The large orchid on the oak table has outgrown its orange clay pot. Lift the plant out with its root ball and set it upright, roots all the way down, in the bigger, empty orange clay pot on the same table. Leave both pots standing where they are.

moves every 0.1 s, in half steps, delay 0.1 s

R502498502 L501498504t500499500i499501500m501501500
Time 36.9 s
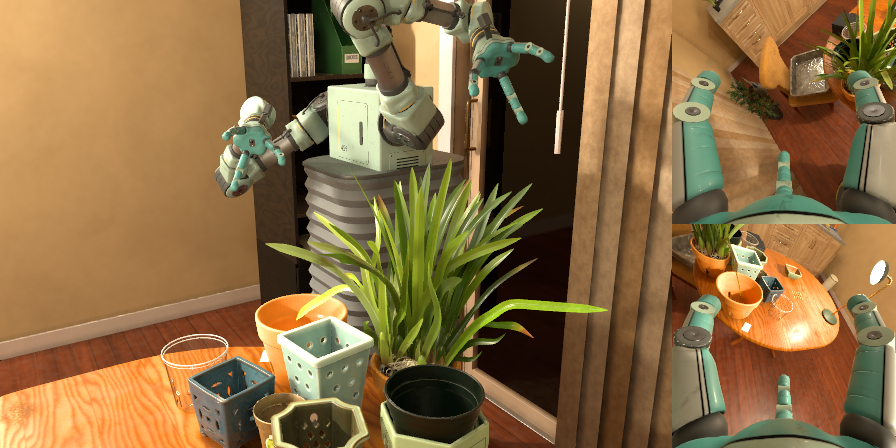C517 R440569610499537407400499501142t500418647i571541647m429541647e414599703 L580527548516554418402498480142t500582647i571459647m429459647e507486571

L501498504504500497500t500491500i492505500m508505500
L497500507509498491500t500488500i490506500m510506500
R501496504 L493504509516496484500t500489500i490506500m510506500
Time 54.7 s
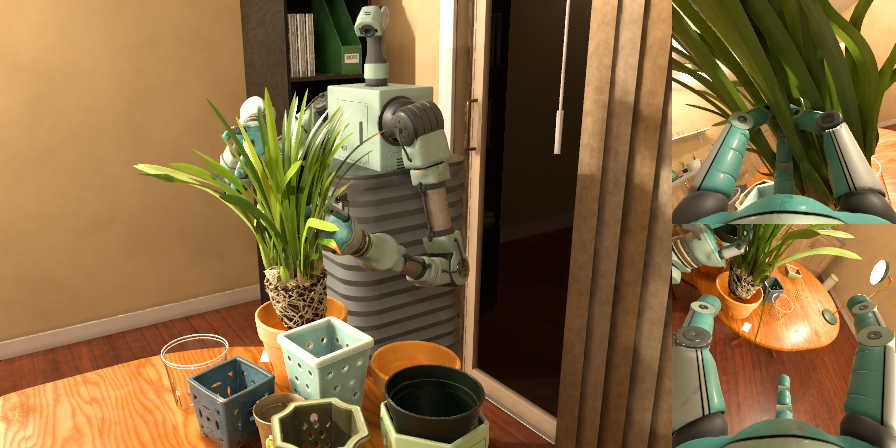C517 R440569610499537407400499501142t500418647i571541647m429541647e414599703 L477586532436447444434500575000t500506645i505497645m495498646e562641612

L496586499503500495500
L496576499509500491500
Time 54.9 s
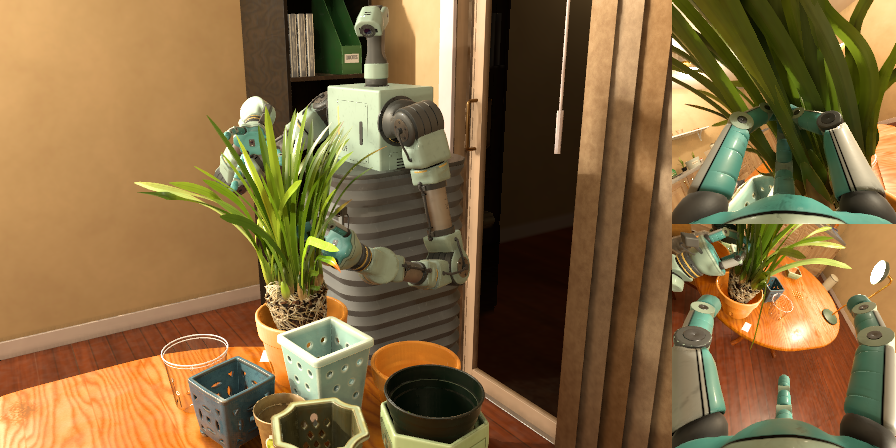C517 R440569610499537407400499501142t500418647i571541647m429541647e414599703 L476592532436447444434500575000t500506645i505497645m495498646e562641613

L496562501512500486500
L498550500516500484500
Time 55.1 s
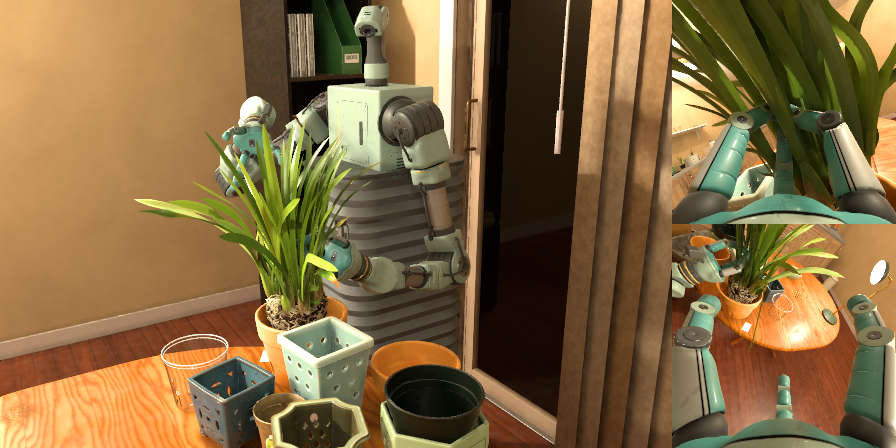C517 R440569610499537407400499501142t500418647i571541647m429541647e414599703 L476599532435451442434500575000t500506645i505497645m495498646e563641615

L501538506516500482500
L505530509516500484500
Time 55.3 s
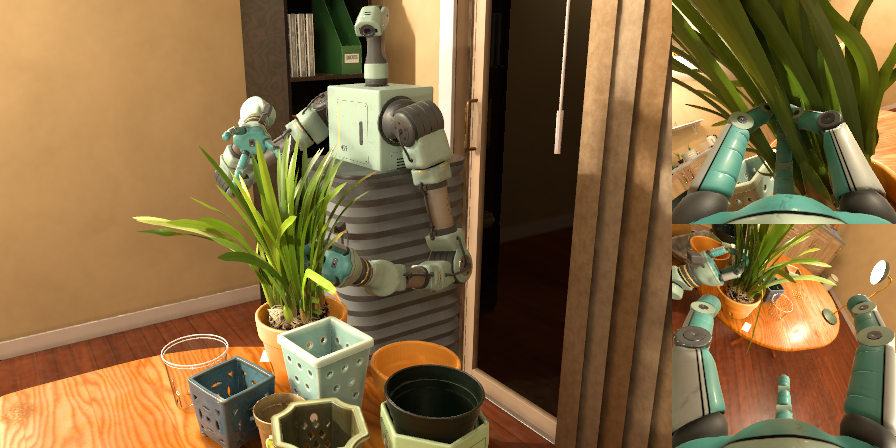C517 R440569610499537407400499501142t500418647i571541647m429541647e414599703 L476602532433455441434500575000t500506645i505497645m495498646e564641615

L510524517514500484500
L517520522512500486500
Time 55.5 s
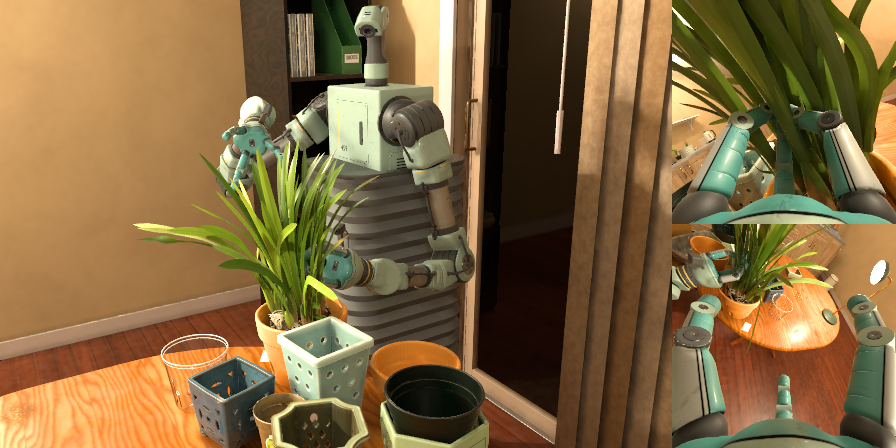C517 R440569610499537407400499501142t500418647i571541647m429541647e414599703 L476605532431461439434500575000t500507645i505497645m495498646e566640616

L520516525510500488500
L522514527510500488500
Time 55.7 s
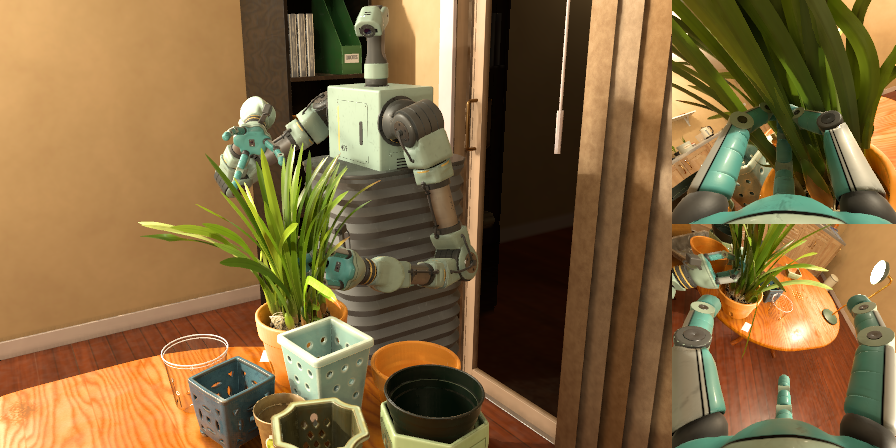C517 R440569610499537407400499501142t500418647i571541647m429541647e414599703 L477607533430465438434500575000t500507645i505497645m495498646e568640617

L520512527510500488500
L520512525510500488500
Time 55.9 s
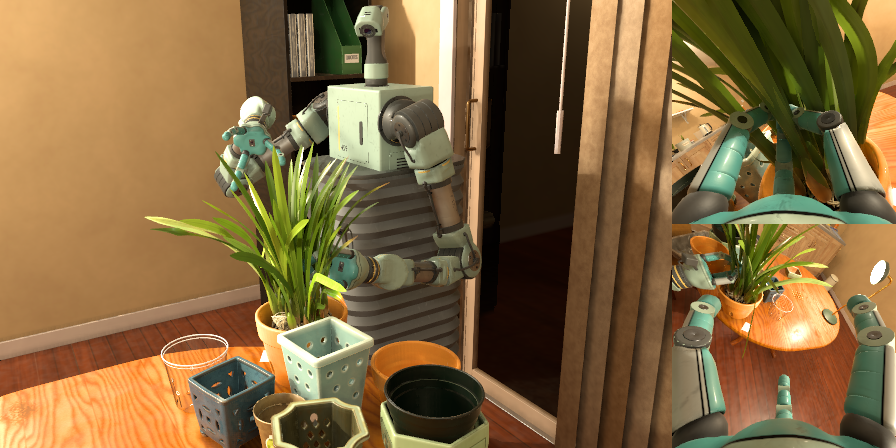C517 R440569610499537407400499501142t500418647i571541647m429541647e414599703 L479608535429468437434500575000t500507645i506497645m496497646e570639619

L513508520
hold
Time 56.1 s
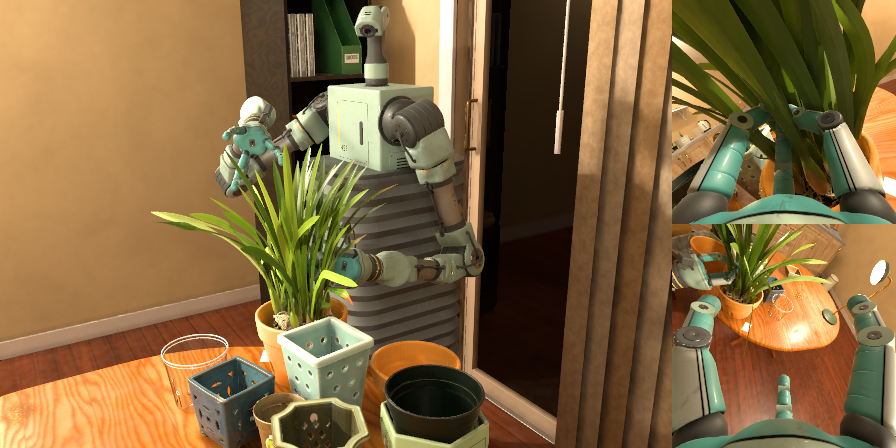C517 R440569610499537407400499501142t500418647i571541647m429541647e414599703 L480609536428472436433500575000t500507645i506497645m496497646e572638621

hold
L501498506
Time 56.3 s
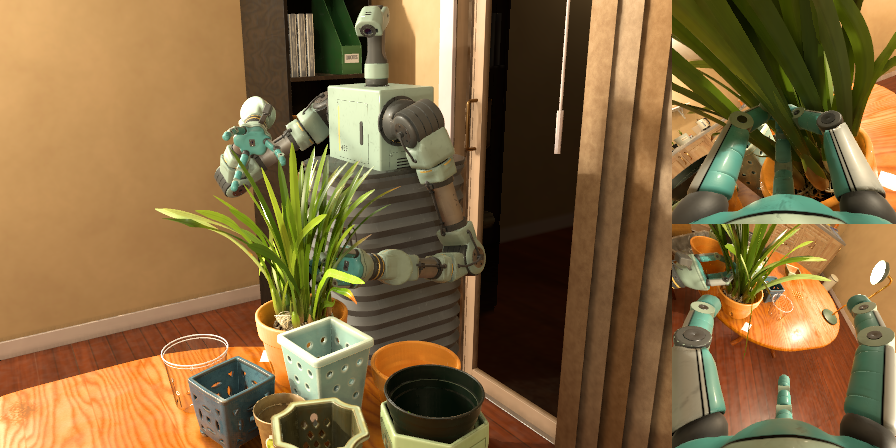C517 R440569610499537407400499501142t500418647i571541647m429541647e414599703 L481610537428473436433500574000t500507645i506497645m496496646e573638622

Li473515477
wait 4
L503500508502500498500
L505504509503496495500t500486490i480511483m520513482
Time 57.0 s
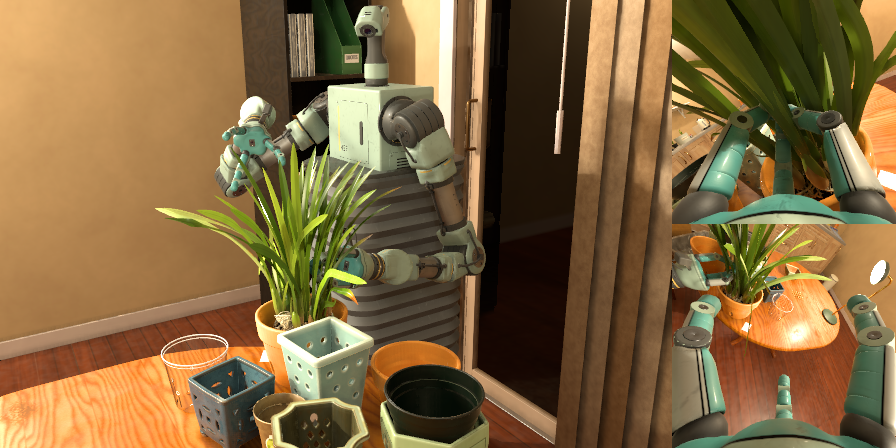C517 R440569610499537407400499501142t500418647i571541647m429541647e414599703 L481610537428474436433500574000t500507645i506497645m496496646e574638623

L506508511505494495500t500502497i497501495m501502494
L506510513505492495500t500514500i513491500m484492500e493502523
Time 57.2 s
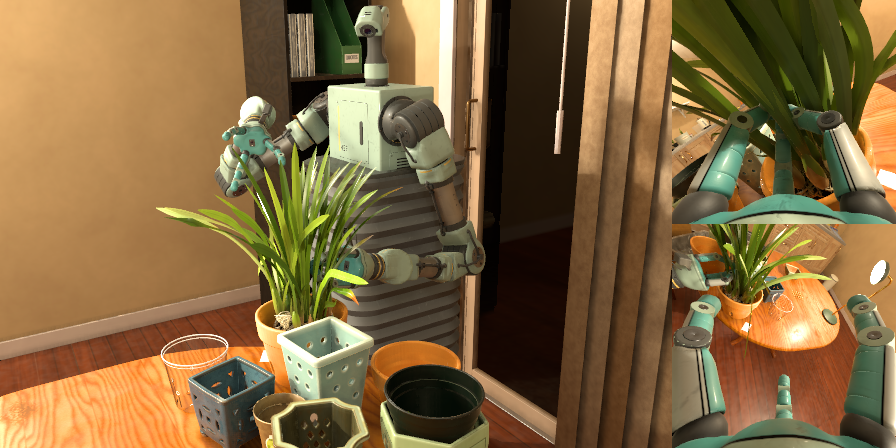C517 R440569610499537407400499501142t500418647i571541647m429541647e414599703 L481610537429474435433500574000t500507645i506497645m496496646e573638624

L506510513505492495500t500517502i516490502m481490502e491502523
L506508513505492495500t500521503m483489503e490502526
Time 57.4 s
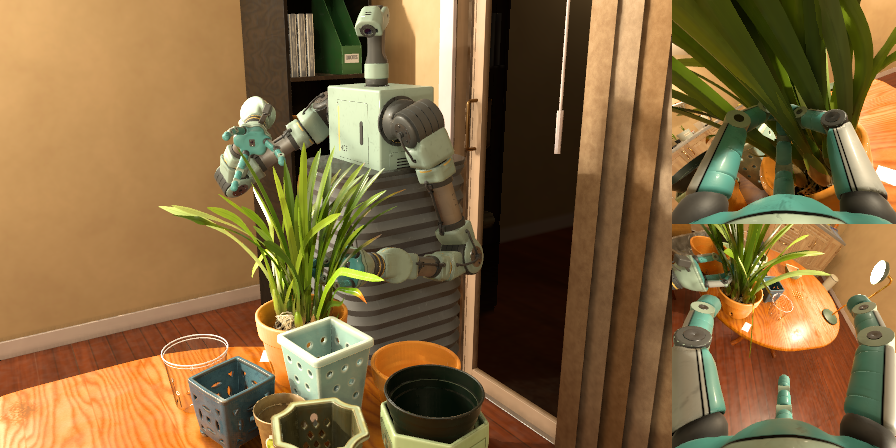C517 R440569610499537407400499501142t500418647i571541647m429541647e414599703 L481612538430476433431500573001t500510643i508496643m493497643e573638626

L508510511507490495500t500519503i509495502m486490503e484504529
L508510511505490493500t500517503m490491502e482504531
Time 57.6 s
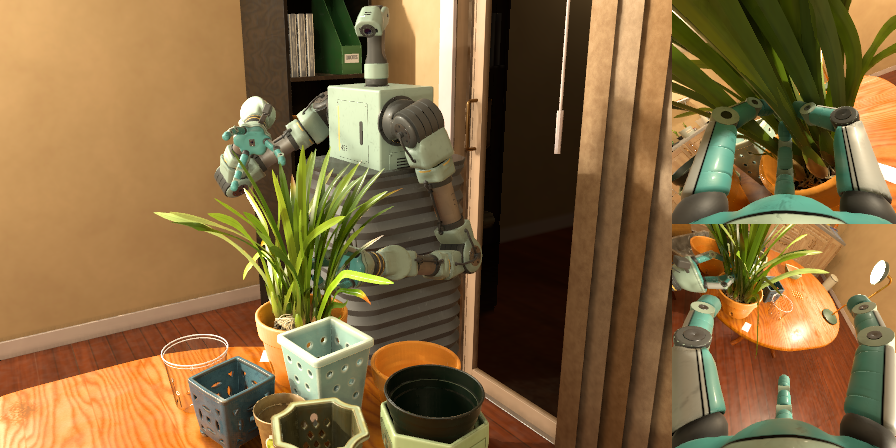C517 R440569610499537407400499501142t500418647i571541647m429541647e414599703 L482612539431478431430500571025t500519645i519489646m482492646e572638628

L506510511505490493500t500516503
L504510512505492493500t500516504i502497501m494492501
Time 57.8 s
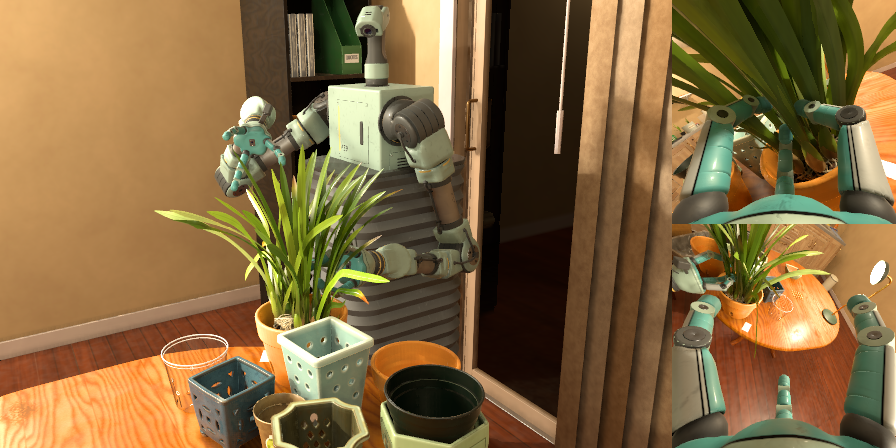C517 R440569610499537407400499501142t500418647i571541647m429541647e414599703 L483613540432480429428499569032t500522644i521489646m477489646e571639630

L501506510503494495500t500516504
Lt500517504i503496501m497492501
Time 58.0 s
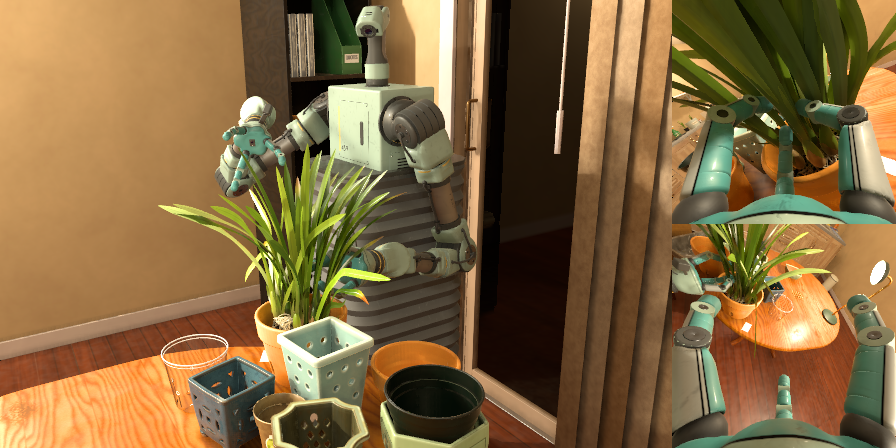C517 R440569610499537407400499501142t500418647i571541647m429541647e414599703 L484614540434482427426500567034t500523644i521489646m475488646e570639633

L499506504t500506502i498499499m503498499
Lt500500501i493501498m509502498
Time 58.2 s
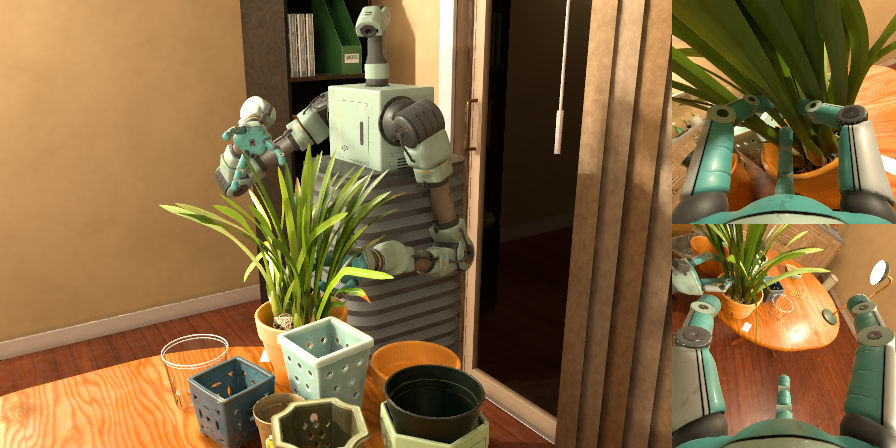C517 R440569610499537407400499501142t500418647i571541647m429541647e414599703 L484614541435482426425499566035t500523644i522490646m474488646e569639634

Lt500496499i489504496m513505496
Lt500495499i490504496m512506496
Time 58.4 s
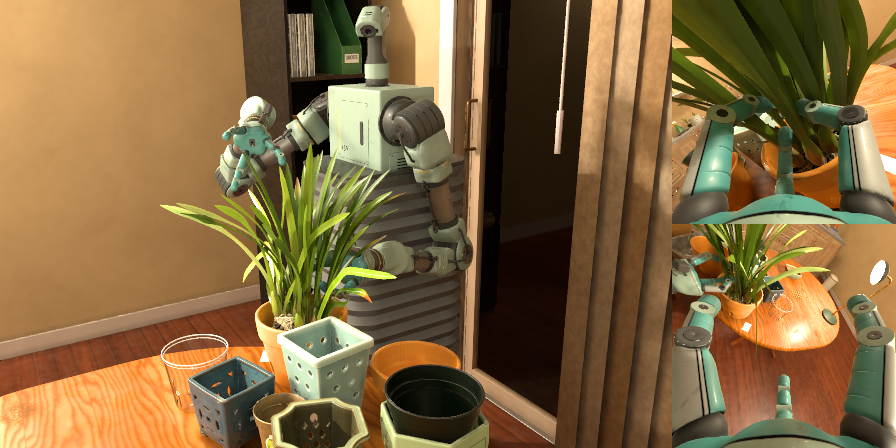C517 R440569610499537407400499501142t500418647i571541647m429541647e414599703 L484614541435483426425499566030t500522644i519490645m478488645e569639635

Lt500497499i496502498m506503498
Lt500506503i510494504m492495504
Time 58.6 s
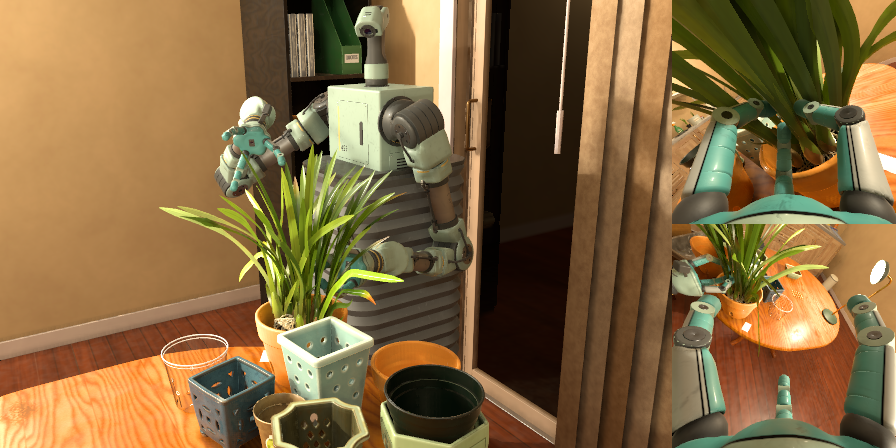C517 R440569610499537407400499501142t500418647i571541647m429541647e414599703 L483615541435483426425500566018t500519644i513492643m486492643e569639634

Lt500509504i513493505m490494505
Lt500508503
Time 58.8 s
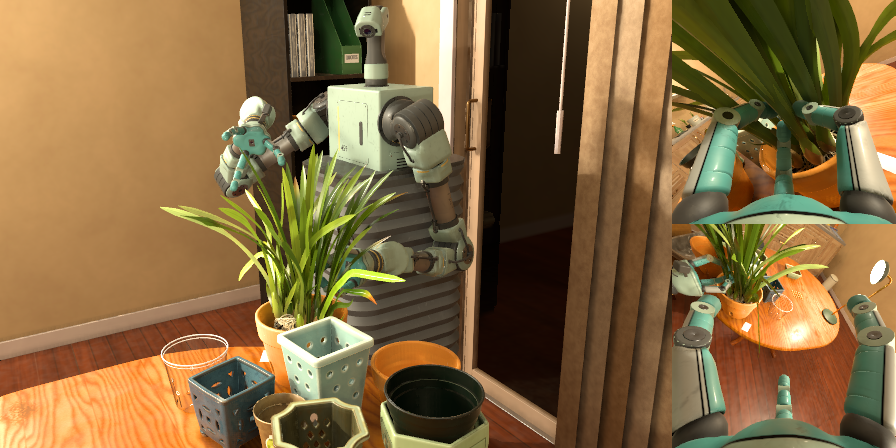C517 R440569610499537407400499501142t500418647i571541647m429541647e414599703 L483615541435483426425500566020t500520644i514491643m485491643e569639634

Li505497501m497498501
Lt500504501m499499500
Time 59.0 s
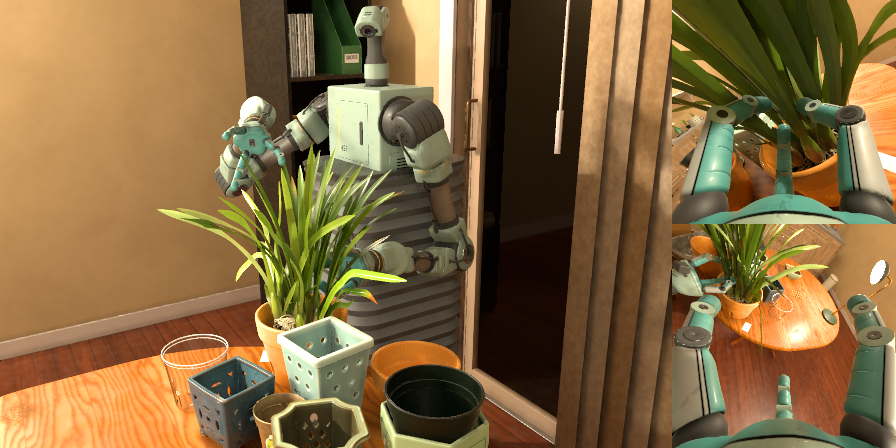C517 R440569610499537407400499501142t500418647i571541647m429541647e414599703 L483615541435483426425500566036t500525647i523487647m478487647e569639634

L500498498m499499500
hold
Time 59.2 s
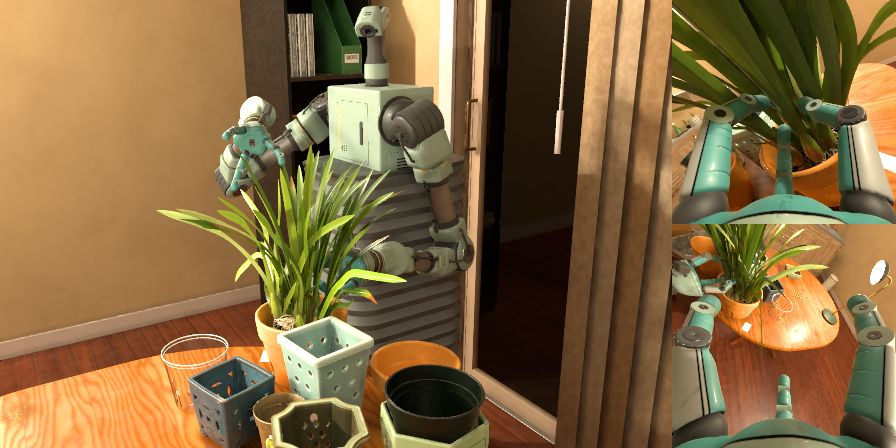C517 R440569610499537407400499501142t500418647i571541647m429541647e414599703 L483615541435483426425500566037t500526647i524487647m478487647e569639634

hold
Li500499500
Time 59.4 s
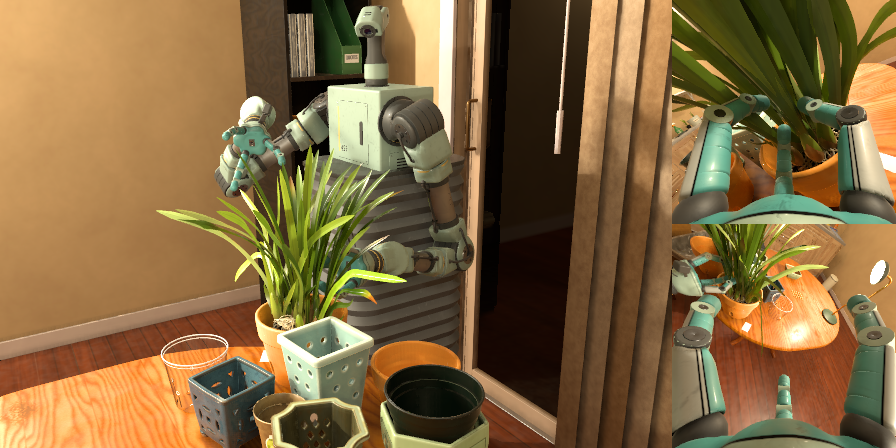C517 R440569610499537407400499501142t500418647i571541647m429541647e414599703 L483615541435483426425500566037t500526647i524487647m478487647e569639634

L502498500i499499500m498499500
hold
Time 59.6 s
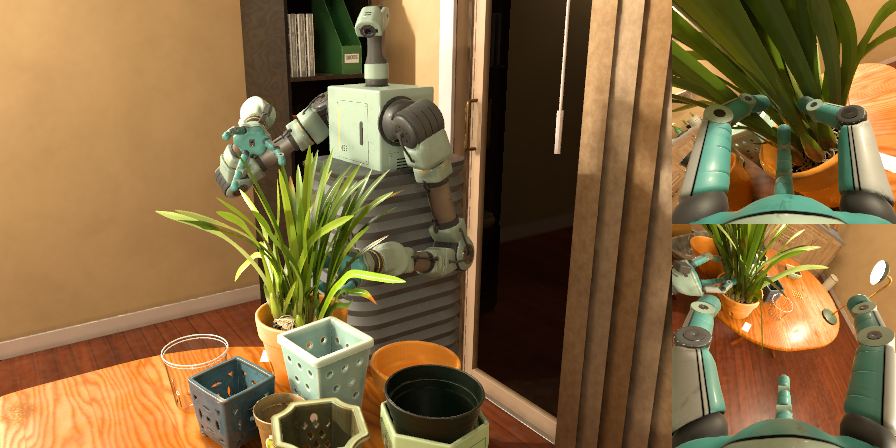C517 R440569610499537407400499501142t500418647i571541647m429541647e414599703 L483615541435483426425500566038t500527647i524487647m477487647e569639634

hold
Lt500503500i499499500
Li498499500m499498500
Le503500492
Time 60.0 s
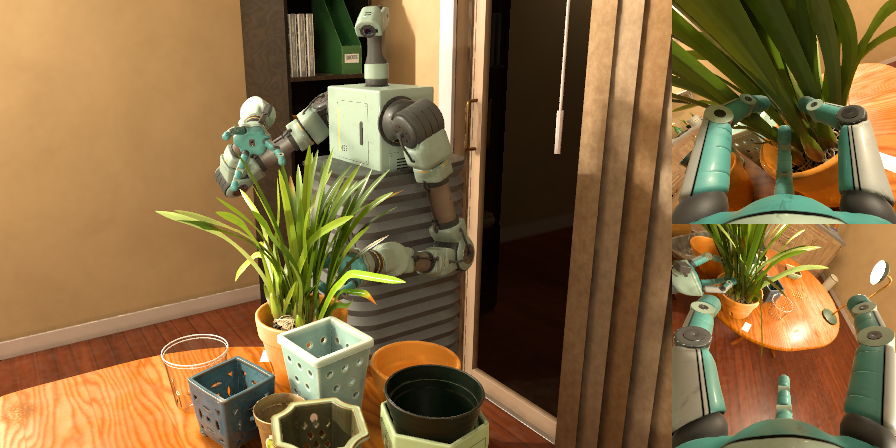C517 R440569610499537407400499501142t500418647i571541647m429541647e414599703 L483615540435483426425500566038t500527647i524487647m477487646e569639634

L503498504
L510500515
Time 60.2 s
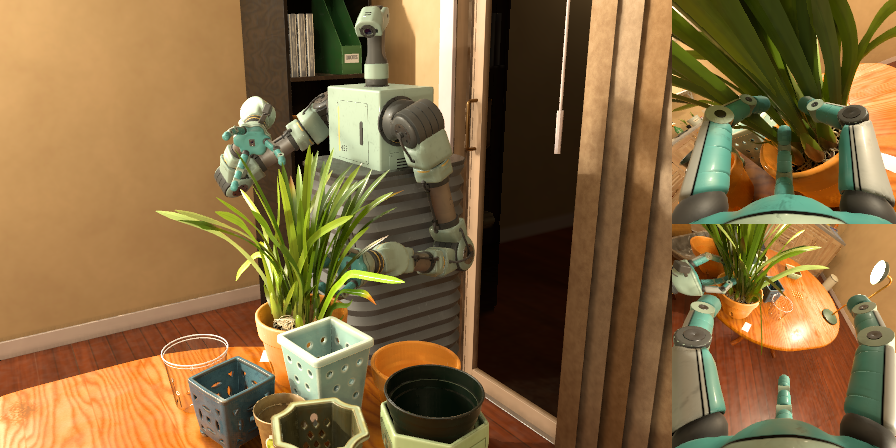C517 R440569610499537407400499501142t500418647i571541647m429541647e414599703 L483615540435483426425500566038t500527646i523486647m476487646e569639634

L518502524502498500500
L525500535t500502501m500499501e525486533
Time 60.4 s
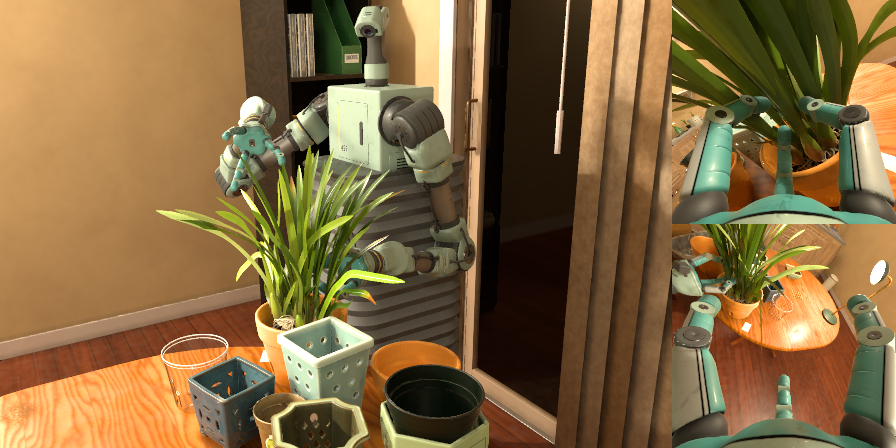C517 R440569610499537407400499501142t500418647i571541647m429541647e414599703 L484615541435483426425500566038t500527646i522486647m476487646e570639634

L532500540504500497500e535482533
L541498545503504495500t500498500i501501500m501501500
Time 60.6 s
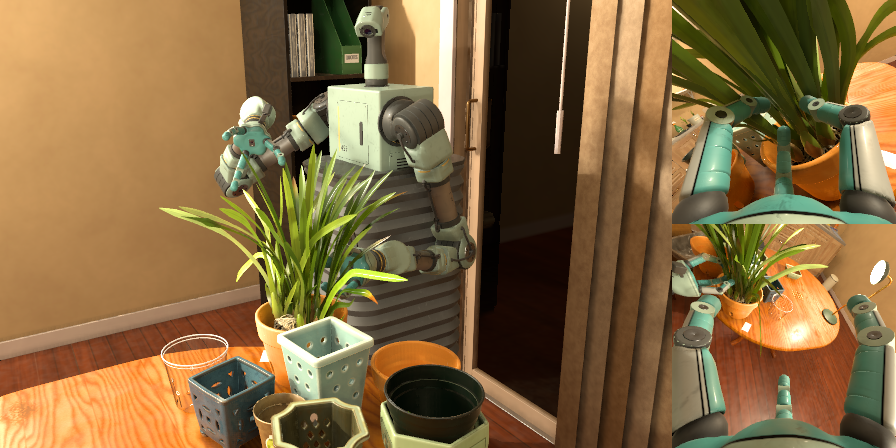C517 R440569610499537407400499501142t500418647i571541647m429541647e414599703 L485615543435484425425500566039t500529647i522486647m476486646e571638637

L551500545505512493500
L565498545507522493500
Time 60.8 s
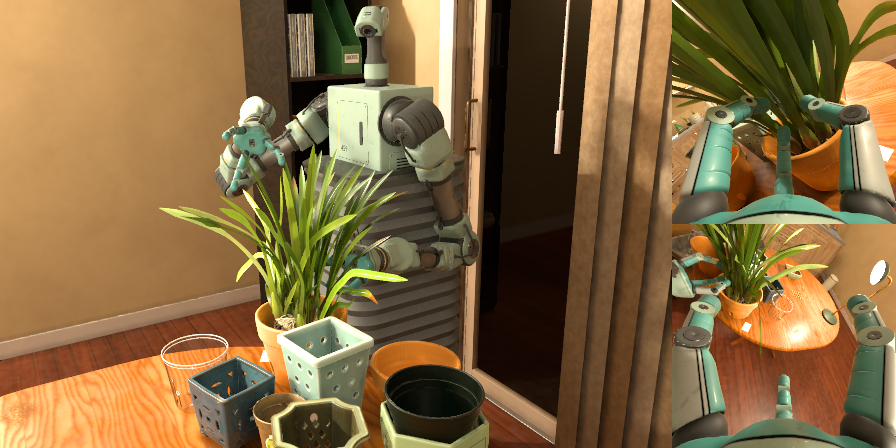C517 R440569610499537407400499501142t500418647i571541647m429541647e414599703 L488615546435485426425500566039t500529647i522486647m476486647e575636639

L575496544509532491500
L581494541509540491500t500499500
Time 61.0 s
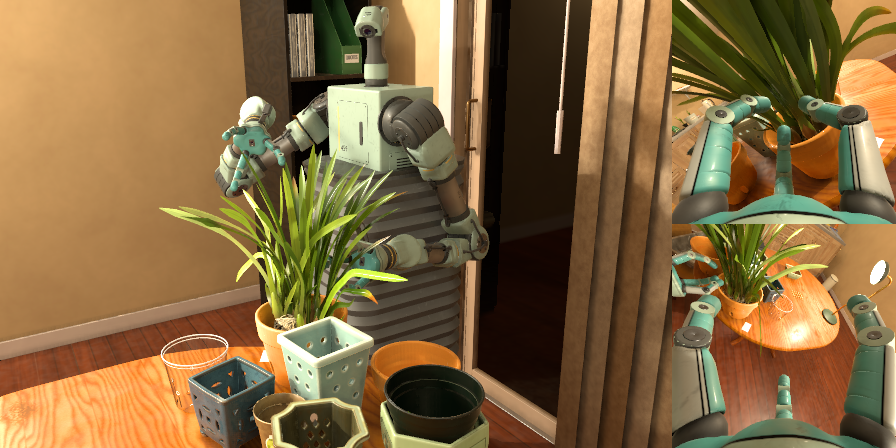C517 R440569610499537407400499501142t500418647i571541647m429541647e414599703 L492616549432488428427500569038t500527647i523487647m477486647e582633640

L576492537509540491500
L563494531507536493500
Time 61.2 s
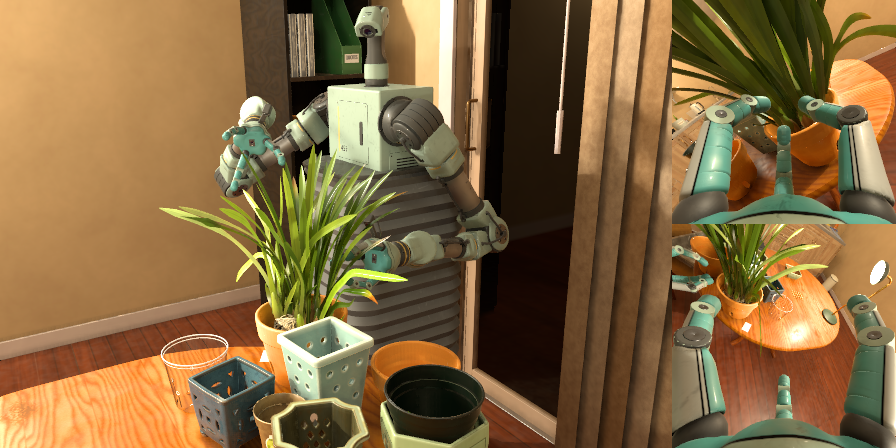C517 R440569610499537407400499501142t500418647i571541647m429541647e414599703 L498616552425491434434501575038t500527647i523487647m477486647e595626636

L546494524505526493500
L526494514503516495500
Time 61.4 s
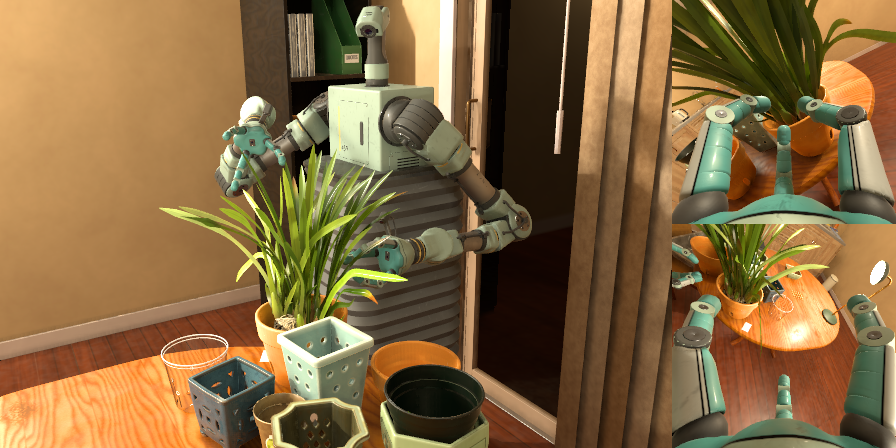C517 R440569610499537407400499501142t500418647i571541647m429541647e414599703 L503615555419494442442500581037t500526647i523487647m477486647e607618631

L513496508
hold
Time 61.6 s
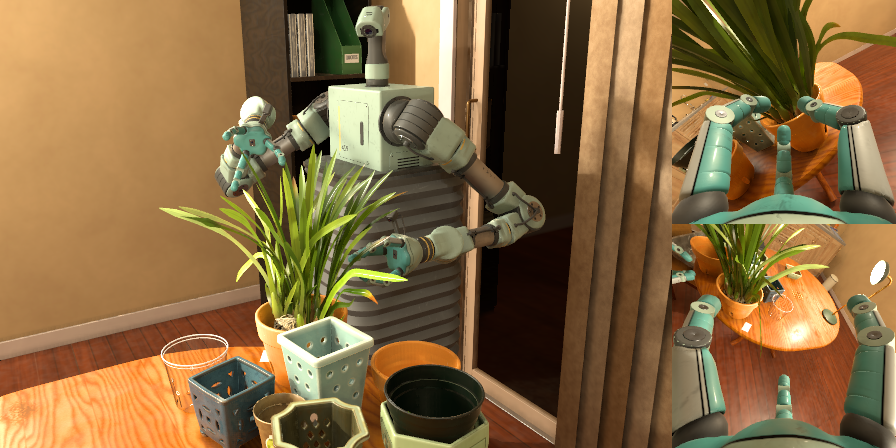C517 R440569610499537407400499501142t500418647i571541647m429541647e414599703 L506615556415497447447500585037t500526647i523487647m477486647e613611628

hold
hold
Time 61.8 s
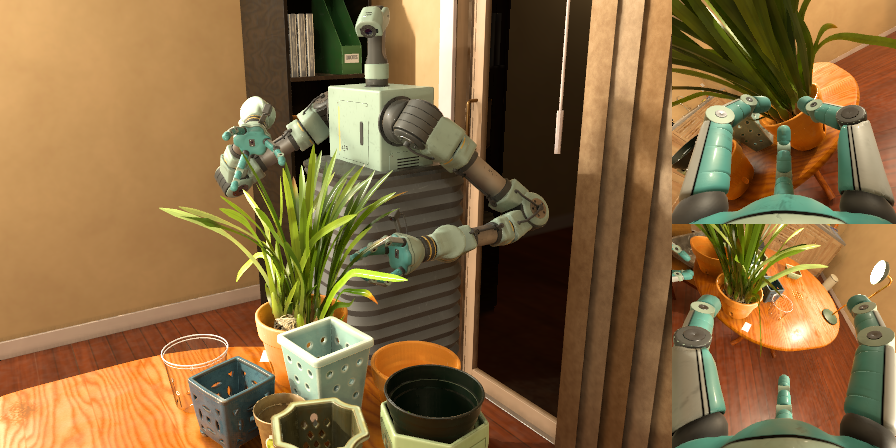C517 R440569610499537407400499501142t500418647i571541647m429541647e414599703 L506615557415497448448500585037t500526647i523487647m477486647e614611628

hold
hold
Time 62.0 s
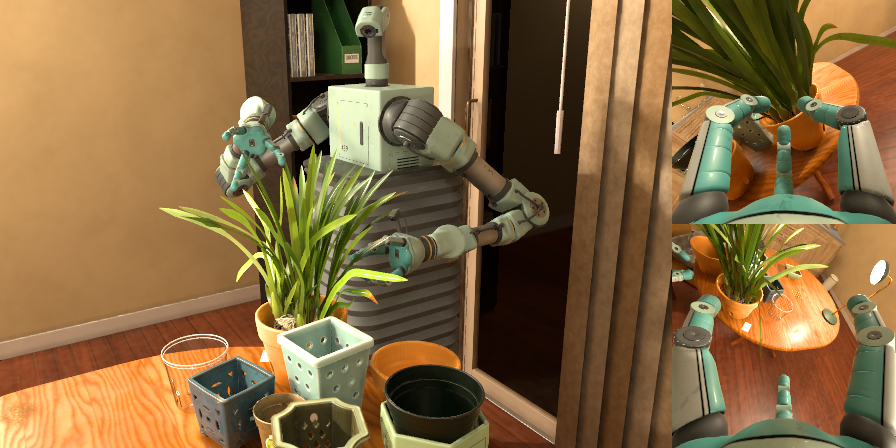C517 R440569610499537407400499501142t500418647i571541647m429541647e414599703 L506615557415497448448500585037t500526647i523487647m477486647e614611628

hold
hold
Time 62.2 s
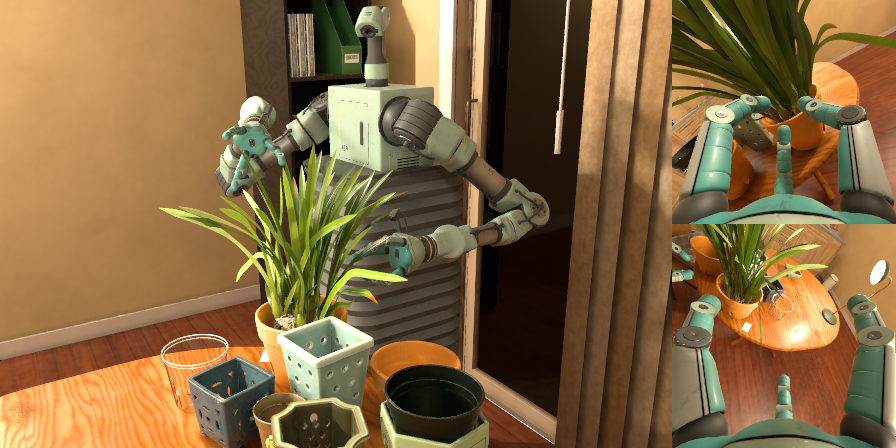C517 R440569610499537407400499501142t500418647i571541647m429541647e414599703 L506615557415497448448500585037t500526647i523487647m477486647e614611628

hold
hold
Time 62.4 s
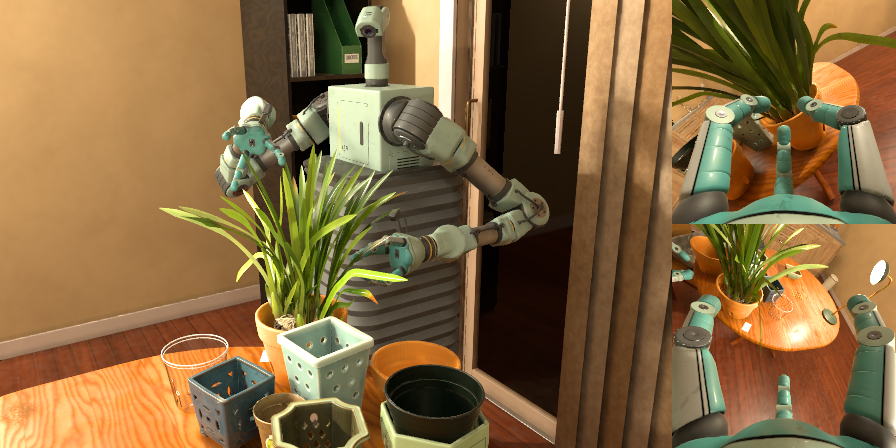C517 R440569610499537407400499501142t500418647i571541647m429541647e414599703 L506615557415497448448500585037t500526647i523487647m477486647e614611628

hold
hold
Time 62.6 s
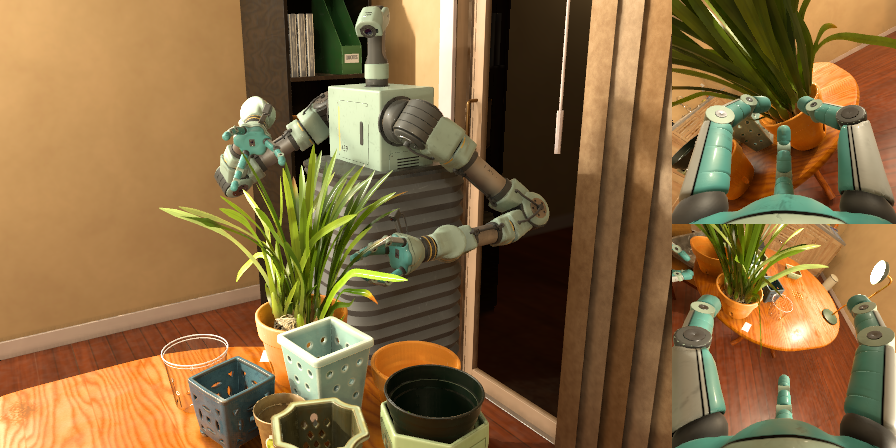C517 R440569610499537407400499501142t500418647i571541647m429541647e414599703 L506615557415497448448500585037t500526647i523487647m477486647e614611628

done
